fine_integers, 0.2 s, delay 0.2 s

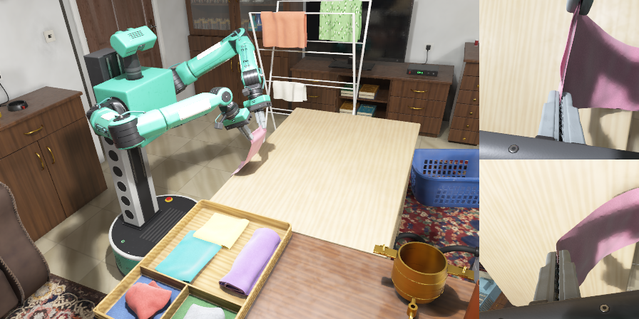R 663 -58 982, 39 28 -88, -91 0 -41, 2. L 667 54 979, 38 -36 -85, -91 0 -41, 2. Base. Camera 1298 -1245 1668, -43 75 -51, 88 47 -7
66301,-5816,98157,-19274,18113,-1275,214,66699,5387,97885,-20310,21945,-8451,223,0,0,0

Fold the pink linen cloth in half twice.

69880,-5867,96578,-19266,18113,-1309,264,70082,5425,96258,-20307,21928,-8457,225,-7,-2,-1
